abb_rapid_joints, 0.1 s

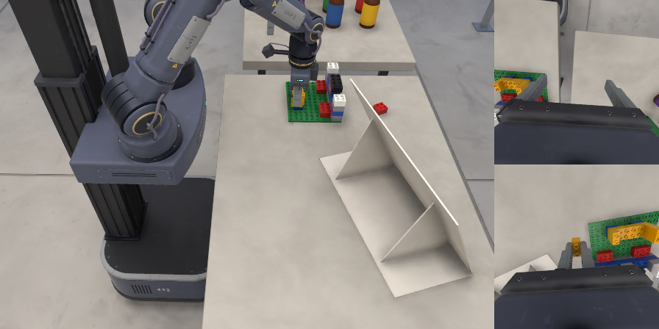R joints -36 45 -8 96 -15 51 45, 439 5 117, 0 0 -100, 8 100 0, 14. L joints 14 10 -3 114 -24 53 -2, 367 342 163, 0 0 -100, 0 100 0, 110. Torso joints 455. Base. Camera 328 -894 851, -2 67 -75, 100 3 0
T_ROB_R: MoveAbsJ [-35.8,45.0,-8.1,95.7,-15.1,50.8,44.9], vmax, fine, tool0;
T_ROB_R: g_MoveTo 14.3;
T_ROB_L: MoveAbsJ [13.7,9.8,-2.7,113.7,-24.1,52.9,-2.2], vmax, fine, tool0;
T_ROB_L: g_MoveTo 109.8;
Set_torso [454.9];
Set_base [0.0,0.0,0.0];

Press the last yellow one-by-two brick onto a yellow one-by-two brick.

T_ROB_R: MoveAbsJ [-38.6,50.1,-6.5,88.3,-14.3,54.2,46.1], vmax, fine, tool0;
T_ROB_R: g_MoveTo 0.3;
Set_base [0.1,0.0,0.0];
